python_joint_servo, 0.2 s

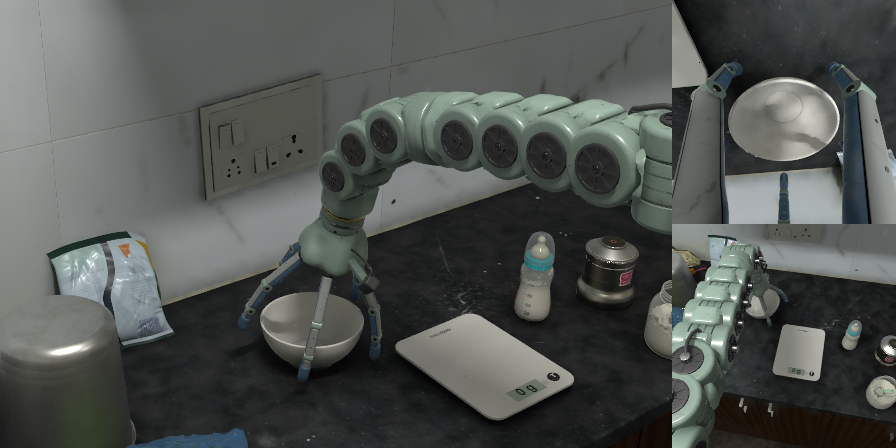R joints 3 32 -4 3 -2 19 -25, 751 35 59, 28 1 -96, 82 51 24, 182, tips 0 -100 191, 95 -31 192, 59 81 192, -59 81 192, -95 -31 192. Torso joints 305. Camera -272 813 884, 70 -55 -46, -61 -79 4
arm.servo_j([0.055, 0.550, -0.072, 0.048, -0.028, 0.339, -0.440])
arm.gripper.move(0.182)
arm.move_thumb(0.000, -0.100, 0.191)
arm.move_index(0.095, -0.031, 0.192)
arm.move_middle(0.059, 0.081, 0.192)
arm.move_ring(-0.059, 0.081, 0.192)
arm.move_little(-0.095, -0.031, 0.192)
torso.move(0.305)

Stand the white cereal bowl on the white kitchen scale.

arm.servo_j([0.052, 0.570, -0.069, 0.030, -0.035, 0.340, -0.441])
arm.move_thumb(0.000, -0.101, 0.192)
arm.move_middle(0.059, 0.080, 0.192)
arm.move_ring(-0.059, 0.080, 0.192)
